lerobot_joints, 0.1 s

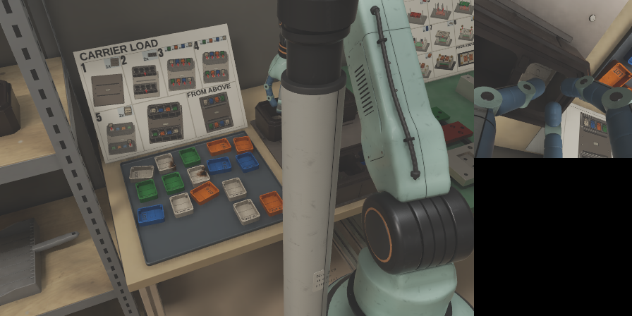R joints 10 34 84 10 56 -105, 549 -73 103, 0 12 -99, 1 99 12, 19, tips 0 -18 147, 15 9 146, -15 9 146. Torso joints 280. Base. Camera -282 371 744, 70 -26 -67, -37 -93 -2
{"j1.pos": 10.3, "j2.pos": 34.1, "j3.pos": 83.7, "j4.pos": 9.5, "j5.pos": 56.1, "j6.pos": -105.0, "grip.pos": 14, "thumb_x.pos": 0.0, "thumb_y.pos": -17.8, "thumb_z.pos": 146.8, "index_x.pos": 15.3, "index_y.pos": 8.5, "index_z.pos": 146.3, "middle_x.pos": -15.4, "middle_y.pos": 9.1, "middle_z.pos": 146.4, "t1.pos": 280.0, "forward.pos": 0.0, "left.pos": 0.0, "turn_left.pos": 0.0}

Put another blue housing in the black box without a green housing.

{"j1.pos": 3.4, "j2.pos": 28.4, "j3.pos": 93.8, "j4.pos": 1.4, "j5.pos": 50.4, "j6.pos": -94.1, "grip.pos": 13, "thumb_x.pos": 0.0, "thumb_y.pos": -17.0, "thumb_z.pos": 145.9, "index_x.pos": 15.1, "index_y.pos": 8.3, "index_z.pos": 146.3, "middle_x.pos": -15.3, "middle_y.pos": 8.1, "middle_z.pos": 146.4, "t1.pos": 280.0, "forward.pos": 0.0, "left.pos": 0.1, "turn_left.pos": 0.0}
